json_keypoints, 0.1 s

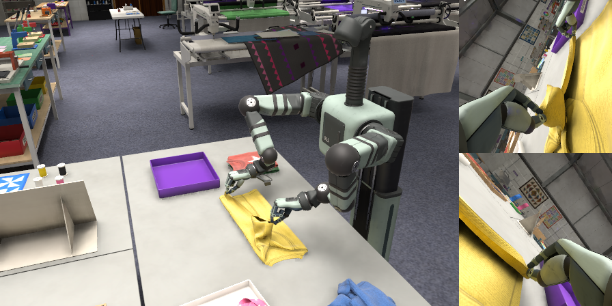R 502 -150 40, 53 0 -85, 85 1 53, 0, tips 9 35 103, 14 43 104, 6 38 53, -9 36 47. L 431 159 86, 48 0 -88, -76 49 -42, 0, tips 13 -34 103, 14 -46 105, 5 -38 53, -9 -36 47. Base. Camera 896 1185 893, -26 -86 -44, -95 30 -3
{"right": {"points": [438.5, -149.6, 141.8, 493.7, -149.7, 34.8, 510.7, -149.6, 45.4], "thumb": [8.9, 34.5, 103.2], "index": [14.4, 43.4, 104.2], "middle": [5.5, 37.7, 53.0], "ring": [-8.5, 36.0, 46.9]}, "left": {"points": [373.7, 159.3, 191.6, 423.8, 164.1, 82.2, 439.1, 154.3, 90.6], "thumb": [13.5, -33.8, 103.4], "index": [13.9, -45.7, 104.6], "middle": [5.5, -37.7, 52.8], "ring": [-9.1, -36.3, 47.2]}, "base": [0.0, 0.0, 0.000]}

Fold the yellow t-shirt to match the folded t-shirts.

{"right": {"points": [433.3, -151.0, 137.5, 491.2, -151.0, 31.9, 507.9, -150.9, 42.9], "thumb": [14.7, 47.4, 98.2], "index": [16.2, 31.0, 98.2], "middle": [5.5, 37.5, 53.3], "ring": [-8.5, 35.3, 47.4]}, "left": {"points": [365.2, 159.6, 179.8, 418.1, 164.8, 71.8, 433.0, 154.7, 80.4], "thumb": [14.5, -47.3, 97.8], "index": [16.0, -32.3, 98.9], "middle": [5.4, -37.5, 53.1], "ring": [-9.1, -36.4, 47.2]}, "base": [-0.1, 0.0, 0.000]}
